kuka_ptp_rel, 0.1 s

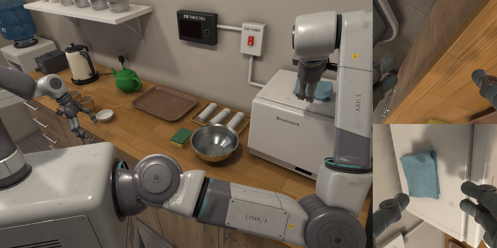R joints 128 119 -62 107 -109 108 18, 269 -709 371, 45 -45 -77, -54 54 -64, 60, tips 0 -39 145, 12 38 146, -12 38 146. L joints 105 30 -108 71 -58 71 17, 615 62 78, -10 -34 -93, 96 -28 0, 90, tips 0 54 146, 12 -53 147, -12 -53 147. Torso joints 233. Camera -274 -305 727, 78 -6 -62, -14 -99 -8

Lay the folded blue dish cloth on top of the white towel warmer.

END
